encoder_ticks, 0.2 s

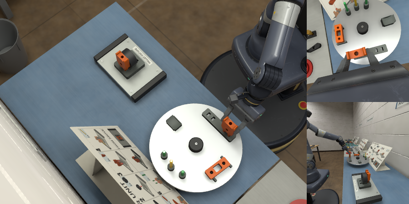R joints -46 11 98 -23 44 43, 415 283 83, 52 15 -84, 27 -96 0, 50. Torso joints 391. Base. Camera 842 655 1482, -15 -37 -92, -90 44 -2
1524,2169,3167,1790,2554,2533,50,391,0,0,2048

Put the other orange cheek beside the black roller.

1526,2170,3167,1791,2552,2531,40,391,0,0,2048
